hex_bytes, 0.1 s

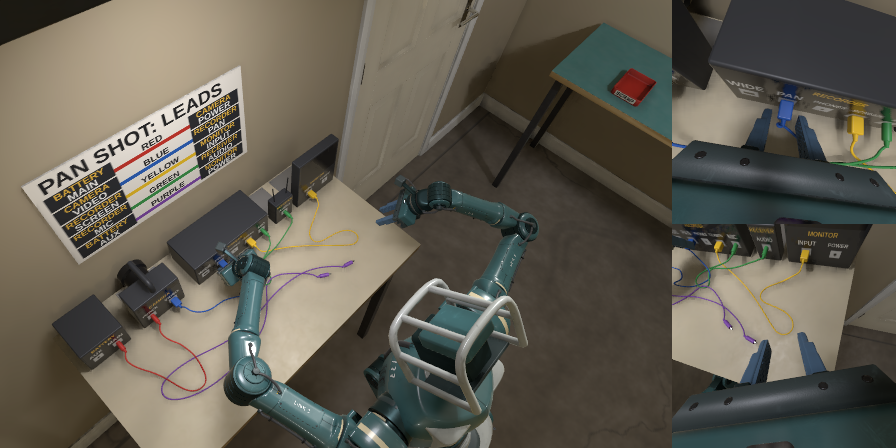R 261 1156 799, -59 79 17, 28 0 96, 38. L -190 1259 656, -46 79 42, 67 0 74, 34. Base. Camera 1316, 9 83 55, 99 -10 0

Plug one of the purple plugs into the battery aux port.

800800800800800800A777AA83A6AF7CD80783FB0B800800800
